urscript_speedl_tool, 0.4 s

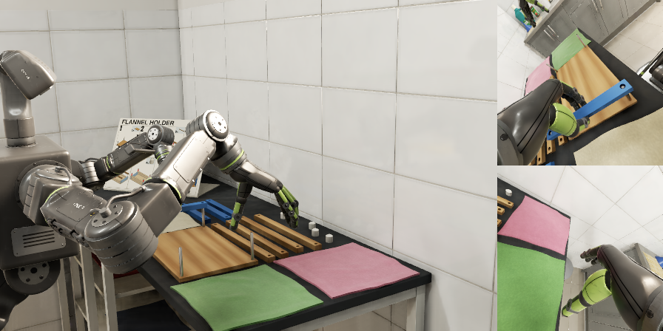R 17 357 1095, 0 100 0, 99 0 16, 96, tips 15 -12 123, 21 106 124, 4 106 125, -13 107 122, -28 104 102. L -236 459 1571, 1 100 -1, -45 2 89, 16, tips 16 -30 124, 24 -61 125, 6 -62 125, -10 -43 56, -22 -42 51. Base. Camera 549, -1 21 98, 100 3 0

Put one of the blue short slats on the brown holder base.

speedl(in_tool([0.000, 0.000, 0.000, 0.00, 0.00, 0.00]), a=5) # right
rq_move(0) # right
set_thumb([0.000, 0.000, 0.000]) # right
set_index([0.000, 0.000, 0.000]) # right
set_middle([0.000, 0.000, 0.000]) # right
set_ring([0.000, 0.000, 0.000]) # right
set_little([0.000, 0.000, 0.000]) # right
speedl(in_tool([0.001, 0.001, 0.019, 0.00, 0.00, 0.00]), a=5) # left
rq_move(251) # left
set_thumb([0.000, 0.000, 0.000]) # left
set_index([0.000, 0.000, 0.000]) # left
set_middle([0.000, 0.000, 0.000]) # left
set_ring([0.000, 0.000, 0.000]) # left
set_little([0.000, 0.000, 0.000]) # left
set_base([0.000, 0.000, 0.000])
